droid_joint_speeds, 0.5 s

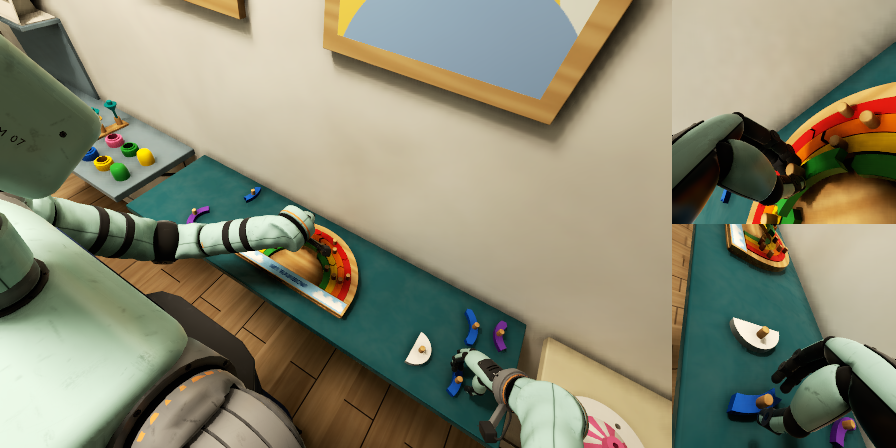R joints -7 70 5 96 117 -67 -35, 385 -465 44, 0 0 -100, 71 71 0, 27, tips 12 20 105, 20 59 106, 5 58 106. L joints 44 1 -45 92 35 -136 119, 485 -5 55, 5 12 -99, -93 -35 -9, 4, tips 13 -29 104, 20 -48 106, 6 -43 105. Torso joints 236. Base. Camera 70 -300 707, 58 29 -76, 53 -85 8

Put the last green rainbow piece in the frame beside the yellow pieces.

[0.00, 0.00, 0.00, 0.00, 0.00, 0.00, 0.00, 0.67, 0.000, 0.000, 0.000, 0.000, 0.000, 0.000, 0.000, 0.000, 0.000, 0.03, -0.02, -0.11, -0.14, -0.10, 0.03, 0.02, 1.00, 0.000, 0.000, 0.000, 0.000, 0.000, 0.000, -0.002, -0.003, 0.000, 0.000, 0.000, 0.000, 0.000]
